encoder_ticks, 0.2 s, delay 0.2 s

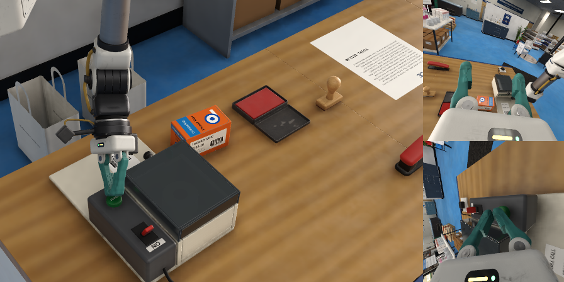R joints 0 63 -11 121 66 -41 -116, 357 -386 106, 15 -74 -66, -68 40 -61, 0. L joints 63 53 72 133 113 33 0, 464 -2 412, 55 -83 -7, -83 -56 5, 72. Torso joints 901. Camera 516 -1106 951, 0 71 -70, 99 7 7
2049,2765,1917,3424,2797,1586,724,0,2761,2654,2863,3566,3331,2418,2046,72,901

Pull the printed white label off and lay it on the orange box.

2036,2741,1965,3455,2920,1547,807,0,2761,2654,2863,3566,3331,2418,2046,72,901
